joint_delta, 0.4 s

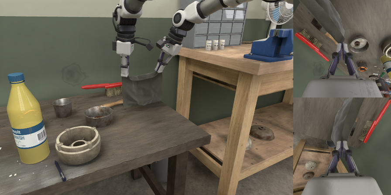R joints 104 -19 36 18 -44 -111, 785 26 189, 33 27 -90, 79 44 42, 2. L joints 103 -6 34 0 -59 -120, 788 185 188, 18 0 -98, -81 57 -15, 2. Torso joints 568. Camera 58 449 386, 83 -41 -37, -44 -90 0

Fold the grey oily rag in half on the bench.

R500500500500500500502 L500500500500500500503
